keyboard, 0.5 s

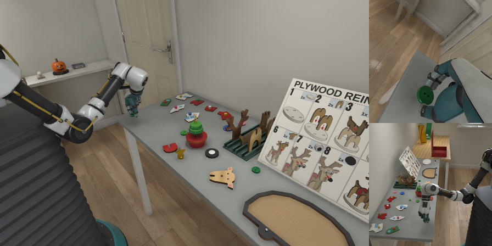R -287 462 947, -1 100 -2, -56 1 83, 34, tips 15 20 124, 24 69 125, 6 69 125, -10 40 63, -22 39 57. Base. Camera 1297, -4 50 87, 100 8 0

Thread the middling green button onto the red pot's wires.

> d61 r43 s60 k5 e19 x3
